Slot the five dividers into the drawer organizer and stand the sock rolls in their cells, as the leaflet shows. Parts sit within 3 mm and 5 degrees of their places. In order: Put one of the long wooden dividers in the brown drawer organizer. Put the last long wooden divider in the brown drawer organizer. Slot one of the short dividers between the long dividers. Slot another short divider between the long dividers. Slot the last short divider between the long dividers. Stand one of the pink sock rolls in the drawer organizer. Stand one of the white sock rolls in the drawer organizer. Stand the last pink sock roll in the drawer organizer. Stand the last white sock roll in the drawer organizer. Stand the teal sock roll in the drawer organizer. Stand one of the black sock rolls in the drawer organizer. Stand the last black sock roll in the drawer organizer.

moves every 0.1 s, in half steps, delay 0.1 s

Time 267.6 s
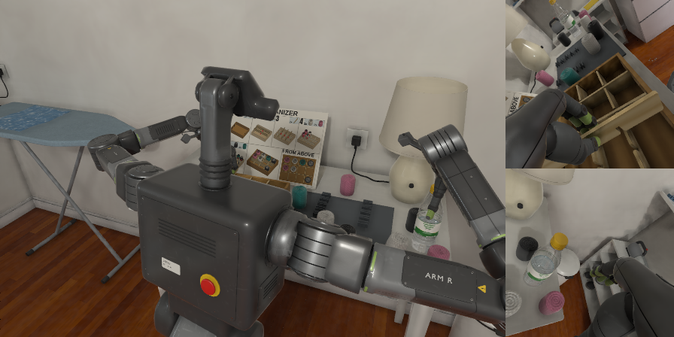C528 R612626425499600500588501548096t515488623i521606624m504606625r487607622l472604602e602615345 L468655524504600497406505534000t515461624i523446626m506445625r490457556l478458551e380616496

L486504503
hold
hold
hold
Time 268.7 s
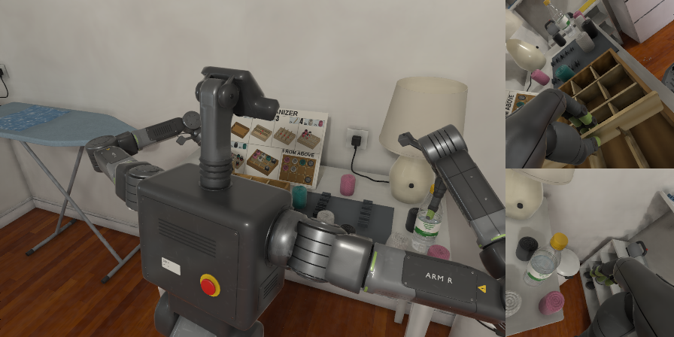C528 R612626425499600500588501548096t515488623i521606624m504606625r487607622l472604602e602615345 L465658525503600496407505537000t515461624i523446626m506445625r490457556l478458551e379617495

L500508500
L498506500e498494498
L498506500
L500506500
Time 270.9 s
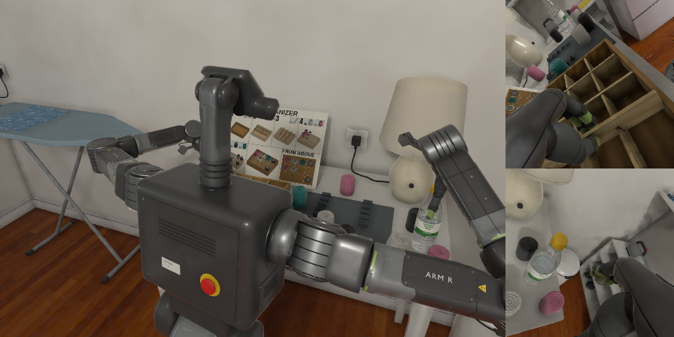C528 R612626425499600500588501548096t515488623i521606624m504606625r487607622l472604602e602615344 L465666525504600497407505537000t515461624i523446625m506445625r490457556l478458551e379618495

L498508498
L498510498
L500510498
L500508496
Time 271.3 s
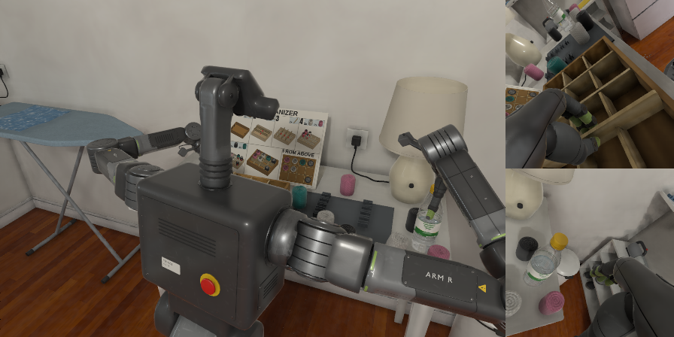C528 R612626425499600500588501548096t515488623i521606624m504606625r487607622l472604602e602615344 L465668526504600497407505537000t514461624i523446625m506445625r490457556l478458551e379618495

L498508496
L498508498
L498510498
L500510498
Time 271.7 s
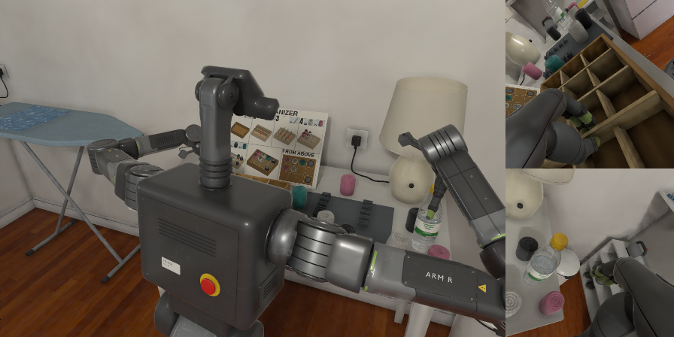C528 R612626425499600500588501548096t515488623i521606624m504606625r487607622l472604602e602615344 L465670526504600497407505537000t514461624i523446625m506445625r490457556l478458551e379619495

L500508498t504484494i498510496m500507497
L498508498
L498508498
hold
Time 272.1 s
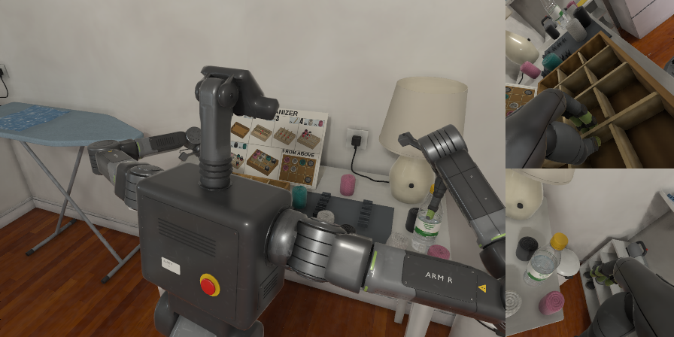C528 R612626425499600500588501548096t515488623i521606624m504606625r487607622l472604602e602615344 L465672525504600497407505537000t515461624i523446625m507445625r490457556l478458551e379620495

L500498500
hold
hold
hold
hold
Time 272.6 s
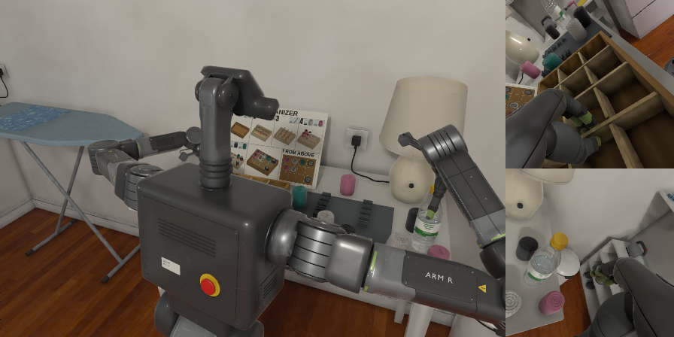C528 R612626425499600500588501548096t515488623i521606624m504606625r487607622l472604602e602615344 L465672525504600497407505537000t515461624i523446625m507445625r490457556l478458551e379620495

hold
hold
L498500498500498500500
L498500498500494500500
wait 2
Lt502488496i499507498m499506498
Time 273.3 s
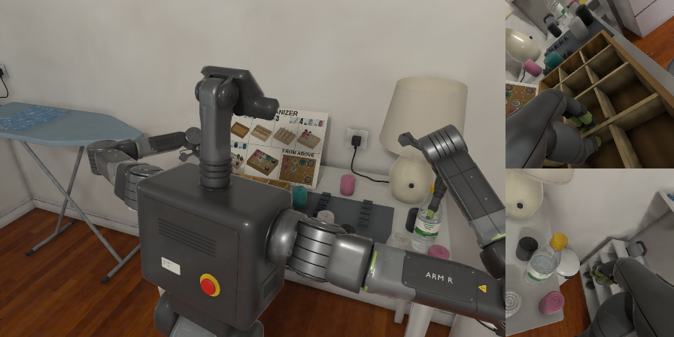C528 R612626425499600500588501548096t515488623i521606624m504606625r487607622l472604602e602615344 L465672525504600497406505534000t515461624i523446625m507445625r490457556l478458551e378619495

Lt501496499i500502499m500502499
Lt500501500i500499500m500499500
L500500500t500501500
Lt500502500i499498500m500498500
Lt500502500i500498500m500498500
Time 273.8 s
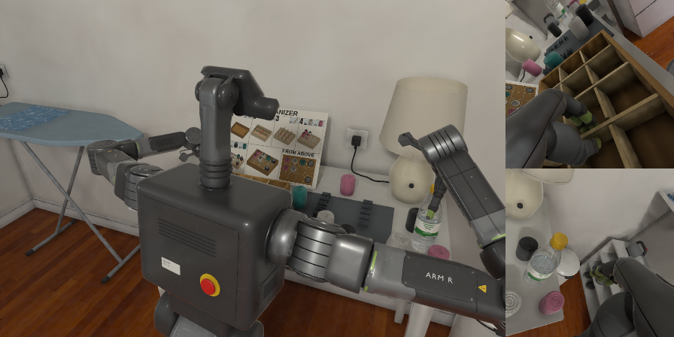C528 R612626425499600500588501548096t515488623i521606624m504606625r487607622l472604602e602615344 L465672525504600497406505534004t515463624i523445625m507444626r490457556l478458551e378619495

Lt500505500i500494500m500494500r500501501l500501501
Lt500505500i500494500r500501502l500500503
Lr500502506l500501503
Lr500501504l501502506
